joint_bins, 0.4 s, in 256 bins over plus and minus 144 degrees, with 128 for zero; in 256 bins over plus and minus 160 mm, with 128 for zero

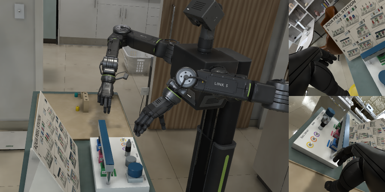R joints 101 58 -111 124 86 -39 2, 432 -116 143, 1 1 -100, 43 90 1, 43, tips 12 11 104, 20 67 106, 6 67 105, -8 34 55, -18 33 50. L joints -2 105 15 123 86 -62 41, 453 344 290, 0 0 -100, -100 0 0, 81, tips 13 10 103, 18 -89 104, 3 -90 105, -11 -90 102, -24 -88 86. Torso joints 783. Base. Camera 941 1240 836, -42 -82 -39, -91 41 11

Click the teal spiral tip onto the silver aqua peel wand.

129 141 127 125 137 126 113 137 128 128 128 128 128 128 128 128 128 128 128 128 128 128 128 128 128 128 128 128 128 128 255 128 128 128 128 128 128 128 128 128 128 128 128 128 128 128 127 128 128 128
